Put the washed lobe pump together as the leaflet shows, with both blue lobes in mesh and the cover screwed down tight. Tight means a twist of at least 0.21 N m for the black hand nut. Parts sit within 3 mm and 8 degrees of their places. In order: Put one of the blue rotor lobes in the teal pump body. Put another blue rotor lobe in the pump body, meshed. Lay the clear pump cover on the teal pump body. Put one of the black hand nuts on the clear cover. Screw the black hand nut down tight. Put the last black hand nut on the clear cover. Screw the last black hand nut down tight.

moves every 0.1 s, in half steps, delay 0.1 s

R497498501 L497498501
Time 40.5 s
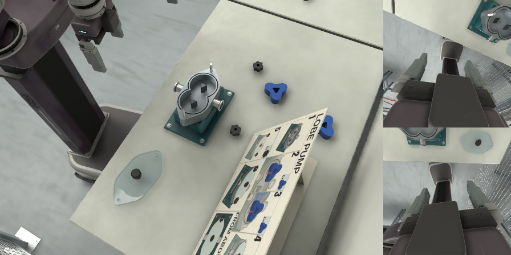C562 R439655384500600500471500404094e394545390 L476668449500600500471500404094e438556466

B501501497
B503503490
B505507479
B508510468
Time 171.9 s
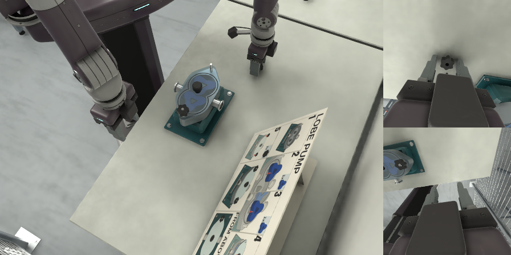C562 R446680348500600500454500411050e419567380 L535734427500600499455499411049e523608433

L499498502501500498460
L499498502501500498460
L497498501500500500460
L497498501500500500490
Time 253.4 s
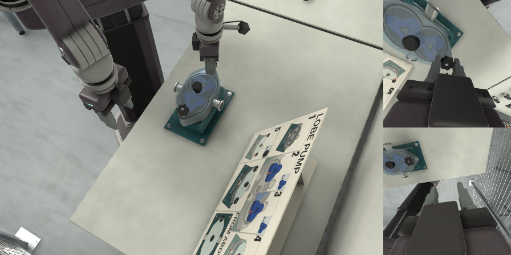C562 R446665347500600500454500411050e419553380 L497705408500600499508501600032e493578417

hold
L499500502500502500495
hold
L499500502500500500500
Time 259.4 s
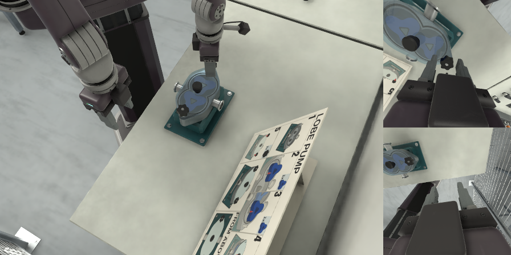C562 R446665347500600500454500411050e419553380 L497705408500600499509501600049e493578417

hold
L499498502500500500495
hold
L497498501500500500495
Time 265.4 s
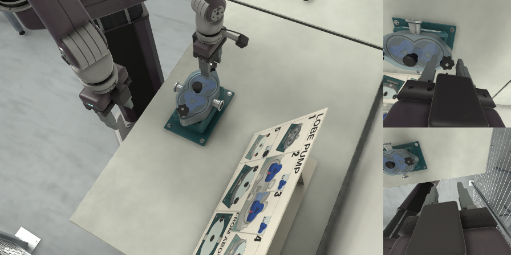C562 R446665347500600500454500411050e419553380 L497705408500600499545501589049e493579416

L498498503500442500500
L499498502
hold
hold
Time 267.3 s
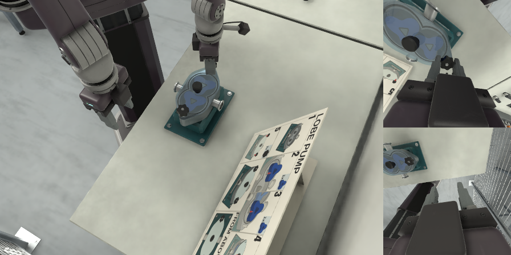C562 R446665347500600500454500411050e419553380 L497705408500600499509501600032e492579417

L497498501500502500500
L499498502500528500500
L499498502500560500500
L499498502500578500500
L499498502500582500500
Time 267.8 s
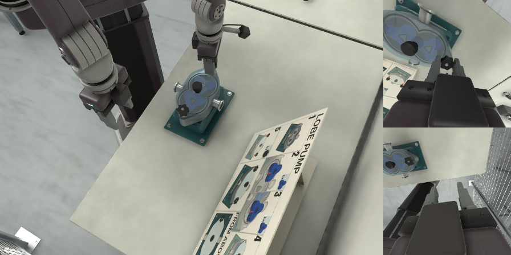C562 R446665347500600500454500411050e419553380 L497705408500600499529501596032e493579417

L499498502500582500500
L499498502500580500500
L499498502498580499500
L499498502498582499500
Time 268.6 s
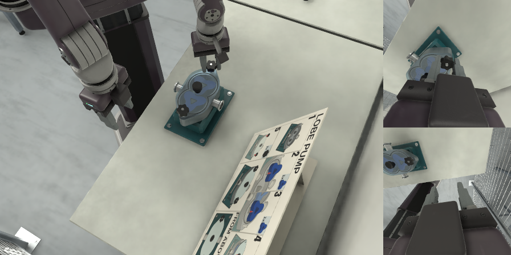C562 R446665347500600500454500411050e419553380 L497705408499600499600501507032e493579417

L499498502500580500500
L499498502498580499500
L499498502498582499500
L499498502498582499500
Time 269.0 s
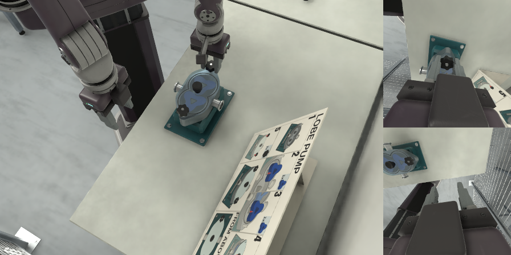C562 R446665347500600500454500411050e419553380 L497705408499600500587500450032e493579417

L499498502498580499500
L499498502498580499500
L499498502498582499500
L499498502498582499500
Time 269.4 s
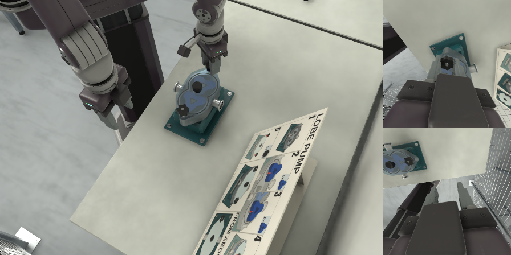C562 R446665347500600500454500411050e419553380 L497705408499600500543500410032e493579417

L499498502498578499500
L497498501498554499500
hold
L499498502500484500500
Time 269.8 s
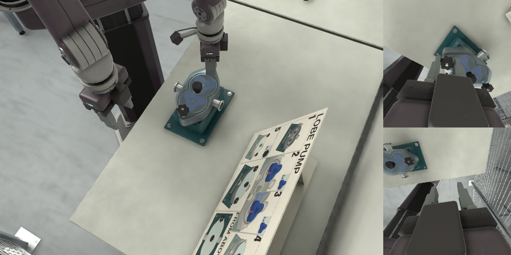C562 R446665347500600500454500411050e419553380 L497705408499600499493499400033e492579418

hold
hold
hold
hold
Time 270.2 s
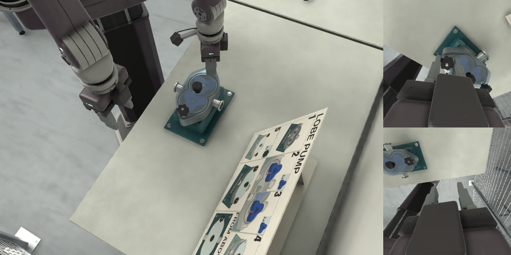C562 R446665347500600500454500411050e419553380 L497705408499600499499499400032e492579418

L499498502500500500517
hold
hold
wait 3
L497498501500476500500
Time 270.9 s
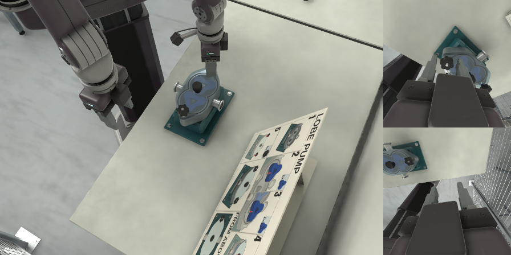C562 R446665347500600500454500411050e419553380 L497705408499600499499499400049e492579418

L497498501500430500500
L499500502500398500500
L499500502500386500500
L499498502500386500500
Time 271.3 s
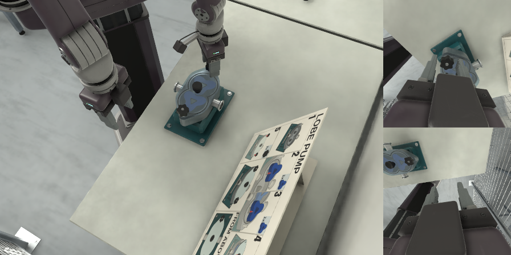C562 R446665347500600500454500411050e419553380 L497705408500600499541500409049e493579417

L499498502500412500500
L499498502500458500500
hold
hold
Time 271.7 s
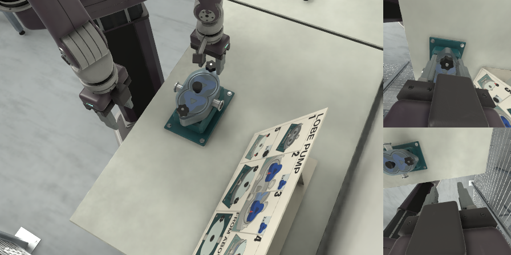C562 R446665347500600500454500411050e419553380 L497705408500600499586500449049e493579417

hold
hold
L499498502500500500495
hold
L499500502498500499495
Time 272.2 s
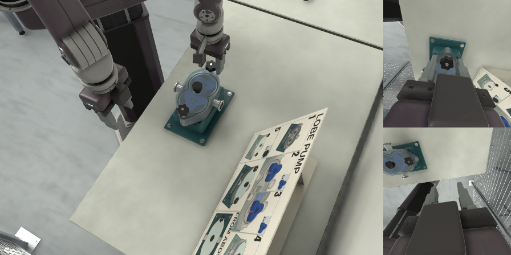C562 R446665347500600500454500411050e419553380 L497705408500600499586500449044e493579417

hold
L499498502500500500495
hold
L499498502500500500495
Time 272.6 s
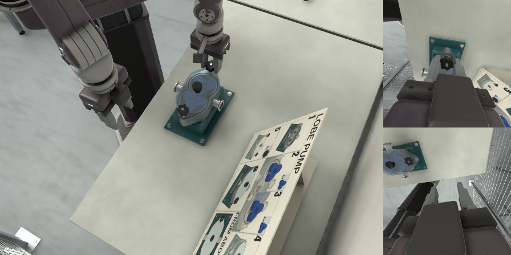C562 R446665347500600500454500411050e419553380 L497705408500600499586500449034e492579417

hold
hold
hold
L499498502500500500495
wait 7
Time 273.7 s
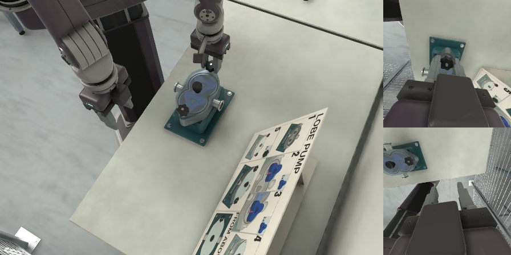C562 R446665347500600500454500411050e419553380 L497705408500600499586500449032e493579417

L499498502500506500500
L499500502500514500500
L499500502500522500500
L499498502500500500500
hold
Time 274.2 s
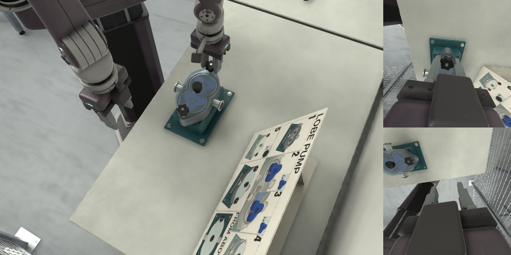C562 R446665347500600500454500411050e419553380 L497705408499600499582500443033e493579417

hold
hold
hold
L499498502500498500517
hold
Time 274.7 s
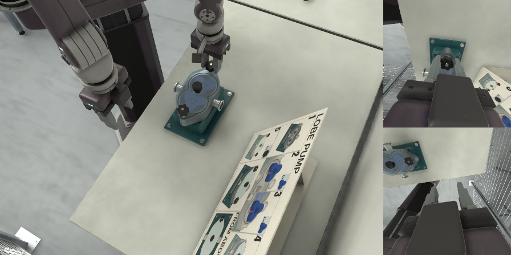C562 R446665347500600500454500411050e419553380 L497705408499600499584500446032e493579417

L499498502500500500500
hold
hold
L497490501
L497480501
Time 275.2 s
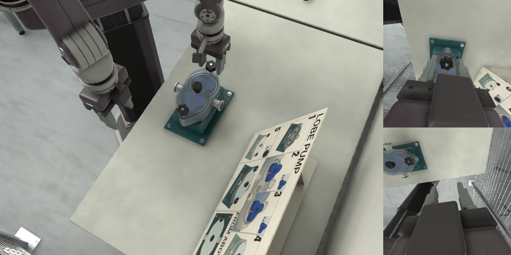C562 R446665347500600500454500411050e419553380 L497705408499600500584500446049e493579417

L499462502
L500444504
L508430510
L520426517
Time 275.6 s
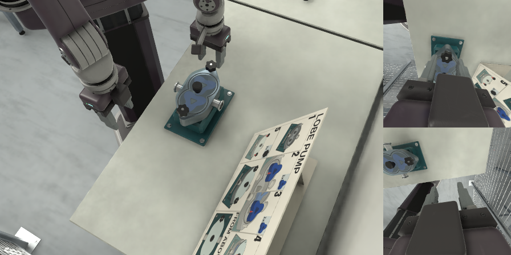C562 R446665347500600500454500411050e419553380 L497696408499600499584500446049e493571417

L539438528
L556450535
L565460540
L566464541
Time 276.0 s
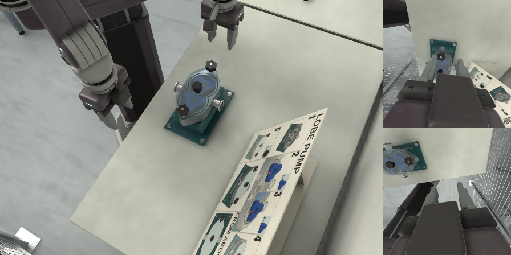C562 R446665347500600500454500411050e419553380 L507683414499600499584500446049e499558422

L560468540
L549472536
L532482524
L519490516
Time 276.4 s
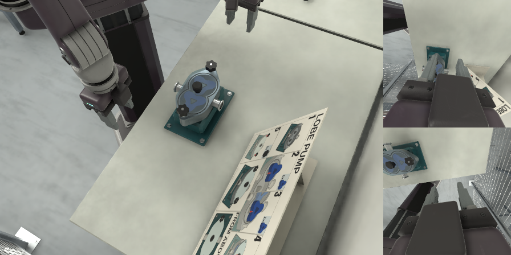C562 R446665347500600500454500411050e419553380 L519676421499600499584500446049e510550427

L507496509
hold
hold
L499498502
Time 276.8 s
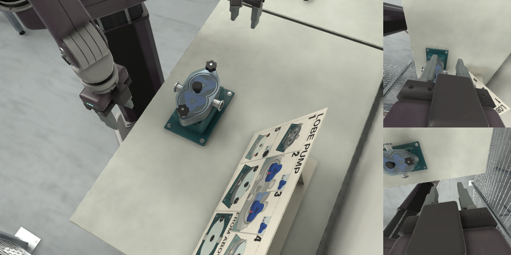C562 R446665347500600500454500411050e419553380 L520676422499600499584500446049e513549428

L499498502
hold
hold
hold
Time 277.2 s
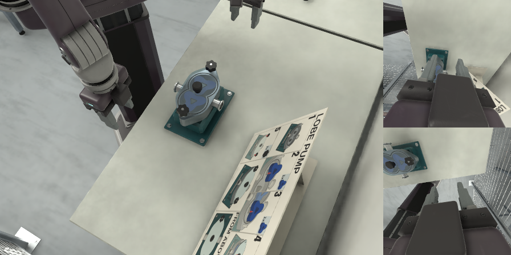C562 R446665347500600500454500411050e419553380 L521676422499600500584500446049e513549428

hold
hold
hold
hold
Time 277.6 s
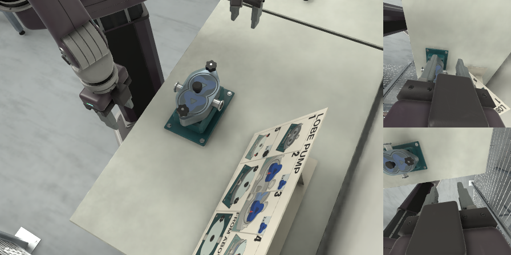C562 R446665347500600500454500411050e419553380 L521676422499600500584500446049e513549428

hold
hold
hold
hold
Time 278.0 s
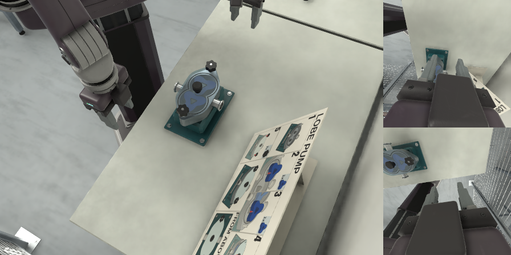C562 R446665347500600500454500411050e419553380 L521676422499600500584500446049e513549428

done
